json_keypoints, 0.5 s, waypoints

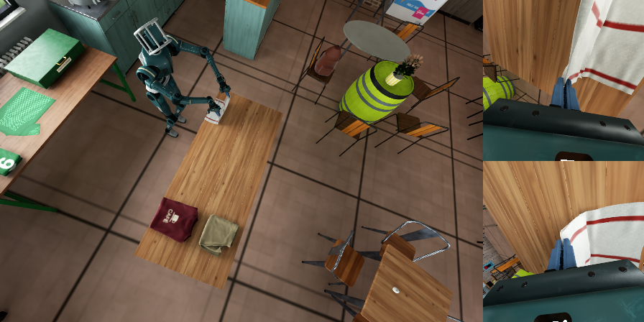R 689 -115 933, 49 0 -87, -87 0 -49, 3. L 689 151 935, 49 0 -87, -87 0 -49, 2. Base. Camera 1063 -1213 2724, 1 37 -93, 93 35 15
{"right": {"points": [630.6, -114.6, 1037.9, 699.3, -114.7, 938.9, 679.6, -114.7, 927.8]}, "left": {"points": [630.2, 150.7, 1039.9, 679.5, 150.5, 929.9, 699.1, 150.5, 941.0]}, "base": [0.0, 0.0, 0.000]}

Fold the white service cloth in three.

{"right": {"points": [643.6, -114.7, 1024.8, 712.0, -114.5, 925.7, 694.7, -114.5, 915.7]}, "left": {"points": [642.9, 151.0, 1026.1, 694.4, 151.0, 917.2, 712.5, 150.9, 927.8]}, "base": [0.1, 0.0, 0.000]}
